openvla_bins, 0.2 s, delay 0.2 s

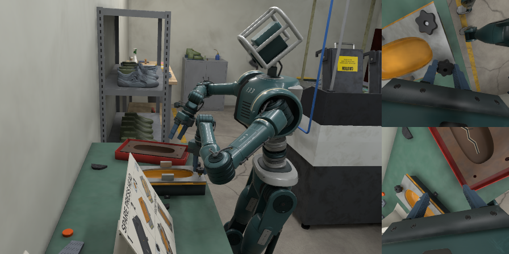R -72 46 1550, -46 87 15, 43 7 90, 80. L 40 177 1347, -7 95 32, 89 20 -41, 36. Base. Camera 697, 6 -95 -31

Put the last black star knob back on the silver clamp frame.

128 128 128 128 128 128 186 127 129 129 128 128 128 0 128 128 128
